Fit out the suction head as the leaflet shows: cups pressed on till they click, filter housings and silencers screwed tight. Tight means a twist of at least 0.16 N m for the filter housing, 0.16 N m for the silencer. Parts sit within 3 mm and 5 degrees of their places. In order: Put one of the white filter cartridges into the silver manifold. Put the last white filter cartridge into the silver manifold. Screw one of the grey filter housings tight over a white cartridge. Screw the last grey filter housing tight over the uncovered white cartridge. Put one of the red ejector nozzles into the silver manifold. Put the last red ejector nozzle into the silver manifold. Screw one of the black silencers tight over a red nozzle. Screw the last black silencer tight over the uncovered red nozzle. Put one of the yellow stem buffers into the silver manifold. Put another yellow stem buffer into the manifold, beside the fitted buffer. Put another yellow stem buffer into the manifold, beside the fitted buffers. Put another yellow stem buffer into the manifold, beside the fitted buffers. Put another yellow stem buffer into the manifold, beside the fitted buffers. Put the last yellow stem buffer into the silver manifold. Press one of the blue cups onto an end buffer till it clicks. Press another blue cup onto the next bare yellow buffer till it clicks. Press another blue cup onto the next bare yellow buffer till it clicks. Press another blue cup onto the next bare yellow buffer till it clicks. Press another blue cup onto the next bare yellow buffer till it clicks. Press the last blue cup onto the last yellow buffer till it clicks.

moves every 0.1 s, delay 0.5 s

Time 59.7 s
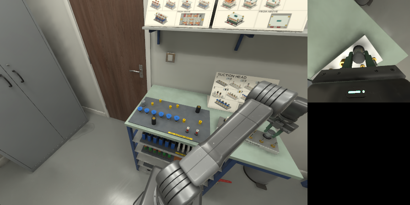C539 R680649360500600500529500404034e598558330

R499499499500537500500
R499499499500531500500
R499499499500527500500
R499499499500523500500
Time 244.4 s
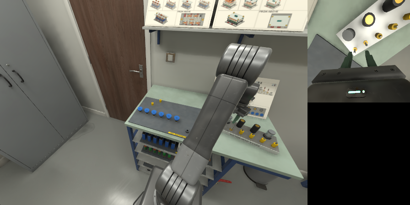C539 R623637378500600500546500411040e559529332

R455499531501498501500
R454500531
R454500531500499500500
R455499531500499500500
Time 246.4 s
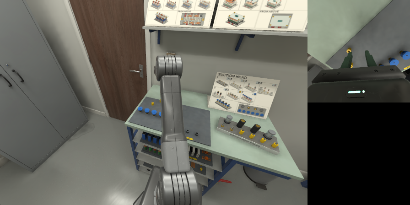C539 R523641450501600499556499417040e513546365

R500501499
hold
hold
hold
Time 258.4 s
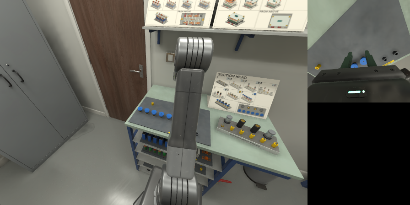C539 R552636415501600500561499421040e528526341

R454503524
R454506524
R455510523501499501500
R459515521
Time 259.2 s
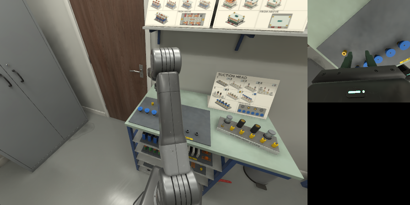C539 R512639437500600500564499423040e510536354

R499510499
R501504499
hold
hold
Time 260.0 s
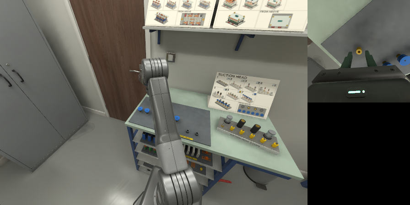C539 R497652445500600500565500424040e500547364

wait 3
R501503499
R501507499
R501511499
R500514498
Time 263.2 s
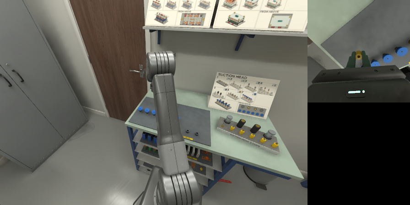C539 R508640439500600500565500424018e507538357

R548499473
R549499474
R549499474
R548499473
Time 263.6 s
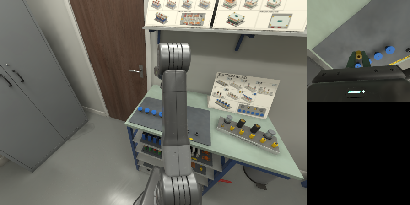C539 R528634429500600500566500425018e517530348

R548500473500499499500
R548499474
R548499473
R548499473
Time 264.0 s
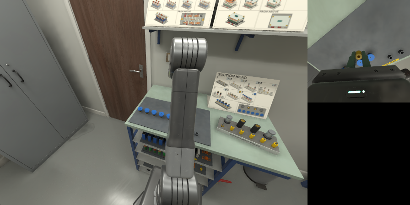C539 R549633417499600500567501426018e526526342

R548500474
R547500474499499500500
R547501474
R547502474500499499500
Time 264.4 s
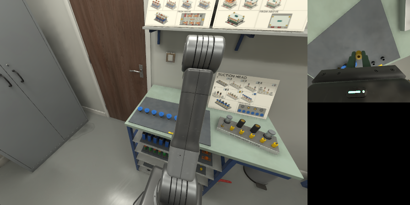C539 R570633406500600500567501426018e534524337

R546503474
R543504476
R535507481
R525508486
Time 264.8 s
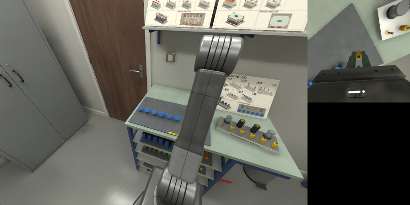C539 R591633395499600500568500427018e544524334

R513508492
R504508496
hold
hold
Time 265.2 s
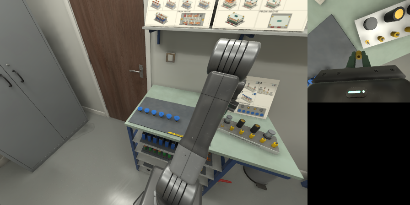C539 R611635384500600500569500427018e554526332

hold
hold
hold
R498500500
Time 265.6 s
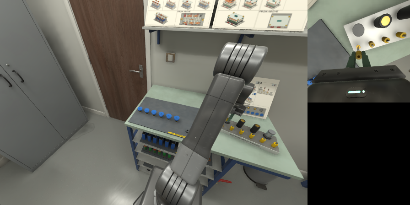C539 R619639380500600500569500427018e558528332

R497500500
hold
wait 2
R499505500
R499512500
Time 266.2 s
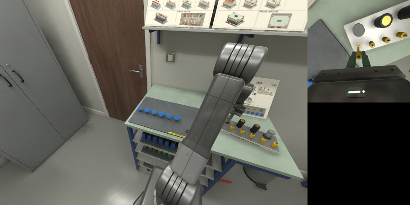C539 R618639381500600500569500427018e558529332

R499516499
R500517499
R500516499
R499516500
R499514499
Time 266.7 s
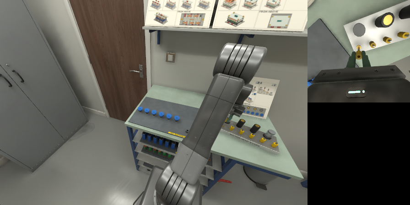C539 R618641381500600500569500427018e559529333

R499511499
R499505499
hold
hold
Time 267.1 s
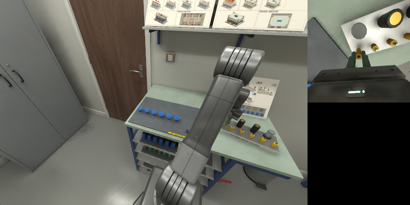C539 R618648381500600500569500427018e561532336

R499500500500500500515
R499500500500500500514
hold
hold
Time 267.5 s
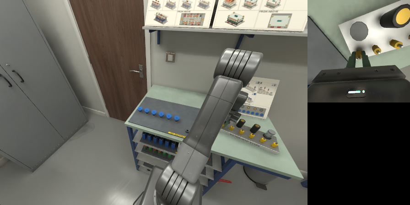C539 R618652381500600500569500427018e563533338

R499500499
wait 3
R499493500
R499486500
R498478499
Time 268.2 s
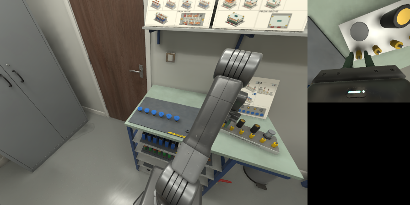C539 R618653381500600500569500427032e563534338

R494474500
R481477503500502500500
R468483507500504500528
R457489509500505500500
R452493510500506500500
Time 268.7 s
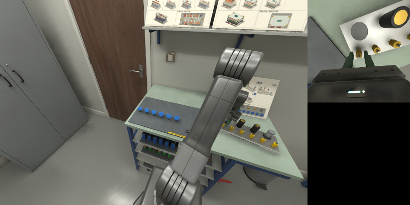C539 R618651381500600500569500427032e562532337

R449495511500506500500
R449497511500506500500
R450498510500506501500
R450499510500506501500
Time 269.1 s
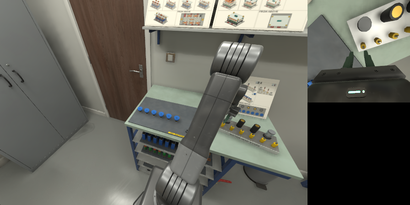C539 R611641382500600500566500425032e555527333

R450500511501506500500
R450501511501506500500
R450503510500506501500
R451505510500506501500
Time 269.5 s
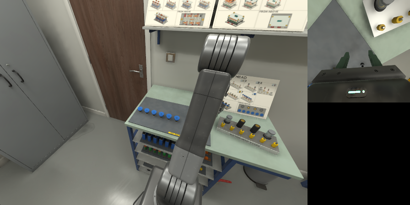C539 R589639387501600500559499419060e543523331

R454507510500505501500
R458510508500505501500
R469514506500504500500
R481515503501503500500
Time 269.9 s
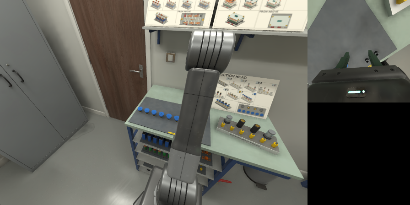C539 R568639392501600500552500414060e533520330

R491513501
R497509500
R500505499
hold
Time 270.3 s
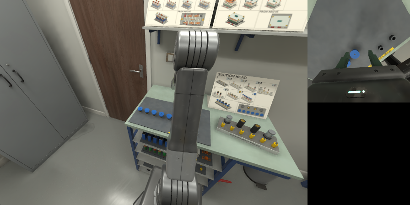C539 R550642396500600500545500411060e525521333

hold
hold
hold
hold
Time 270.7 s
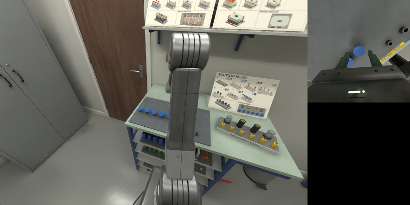C539 R542648398500600500542500409060e523523337

R501499499
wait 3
R500504498
R500509498
R500515499
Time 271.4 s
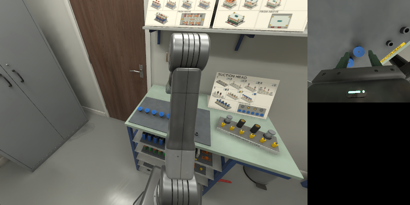C539 R543649398500600500542500409060e523523337

R500518499
R500516499
R500510499
R500504499
hold
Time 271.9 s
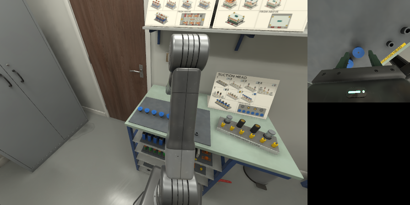C539 R543651398500600500542500409060e523524338

hold
R500499499500500500470
hold
hold
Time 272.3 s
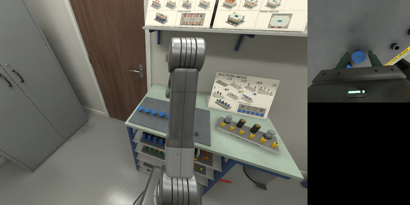C539 R543657398500600500542500409060e523526343

hold
hold
hold
hold
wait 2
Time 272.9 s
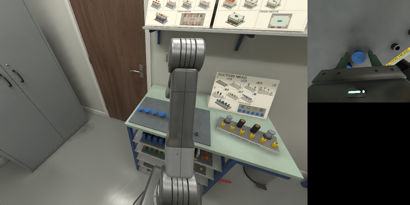C539 R543658398500600500542500409056e523527343

hold
R500493499
R501484498
R505471497
R511461494
R522460490500501500500
R533464485
R541472482
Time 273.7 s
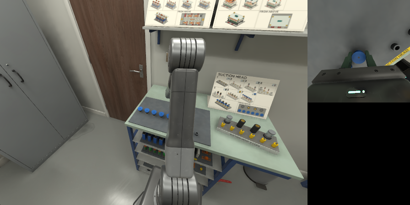C539 R543657398500600500542500409038e523526342

R545480481
R548487480
R549492479
R549495478
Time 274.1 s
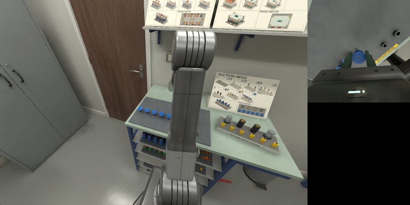C539 R548642396500600501541500409038e525520331

R549497479
R549499479499501500500
R549500479
R549500479
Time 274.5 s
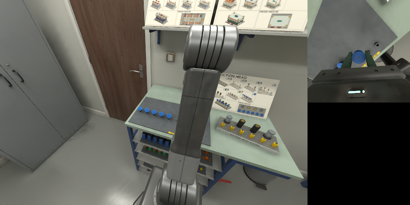C539 R567632388500600501541501409038e532517323

R549500479
R549500479500501499500
R549500479
R549499479
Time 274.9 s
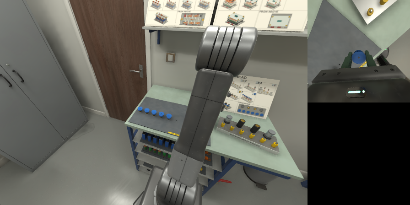C539 R589631379499600500540500409038e540518322

R548499479
R548499479
R548499479
R548500479
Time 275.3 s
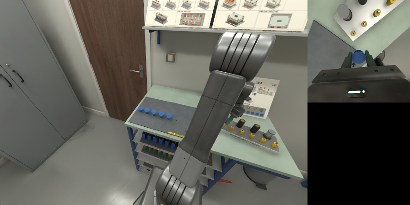C539 R608631371499600500540500408038e551521322

R548500479
R548500479500501499500
R547501479
R545503480
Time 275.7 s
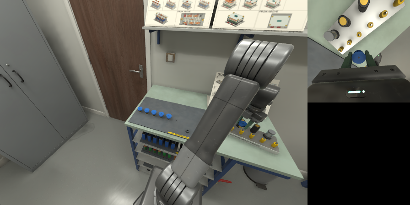C539 R632631361499600500539500408038e563525322

R542505482
R534507485
R524508489
R512507494
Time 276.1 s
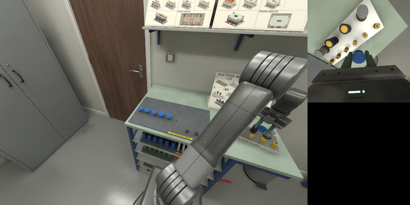C539 R654632352499600500539500408038e576533321

R504507497
hold
R499501499
hold
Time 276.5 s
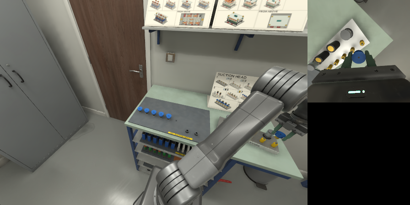C539 R672634344499600500539500408038e589542320

hold
hold
hold
R498498500
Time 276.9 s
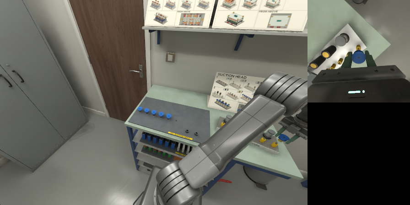C539 R676637343500600500539500408038e592545320

R497498500
hold
R498499500
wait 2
R499503499
R499508500
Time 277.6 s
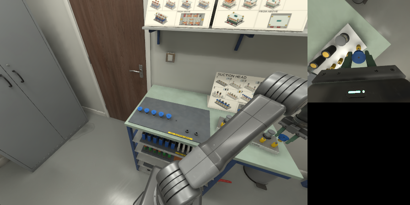C539 R675637343500600500539500408038e592545320

R499511500
R499511500
R499510499
R499509499
R498508499
R498506500
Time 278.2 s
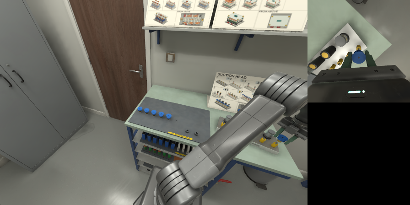C539 R675639343500600500539500408038e592546321

R499504500
hold
hold
R499501500
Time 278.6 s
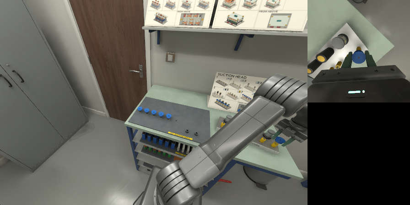C539 R675644343500600500539500408038e594548321

R499498500
R498497500
hold
hold
R499498500
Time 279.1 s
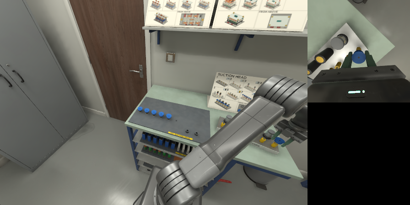C539 R676645343500600500539500408038e594548322

R499499500500500500514
hold
hold
hold
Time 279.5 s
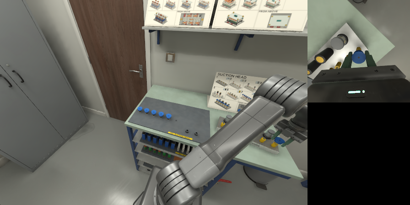C539 R675645343500600500539500408038e593548321

hold
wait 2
R498492499
R498485499
R497476500
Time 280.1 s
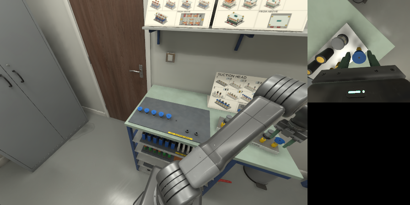C539 R675645343500600500539500408052e594548321

R493472502
R479475508
R465482513500500500508
R455488517
R451492519
R450494520
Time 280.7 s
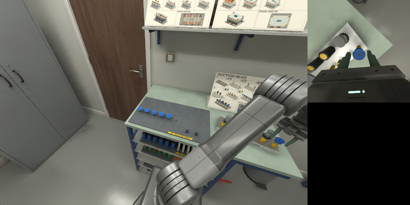C539 R675641343500600500539500408052e592546321

R450496519500499500500
R450498519
R450498519
R450498519
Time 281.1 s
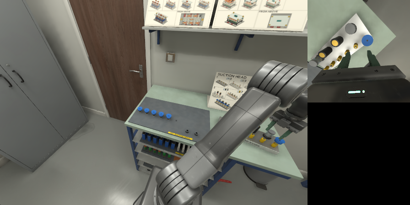C539 R662631348500600500539500408052e581536321

R449499519501499501500
R449499520
R450499520
R450499519
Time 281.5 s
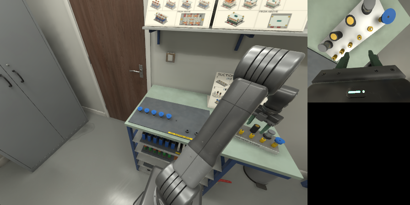C539 R643630356501600500539499408060e567527321

R450499519500499500500
R450499519
R450499519
R450499519
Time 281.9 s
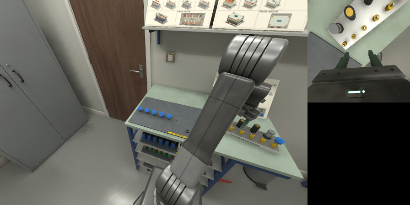C539 R622630365500600500540500408060e554522321

R451500519
R451499519500499501500
R450499519
R451500520
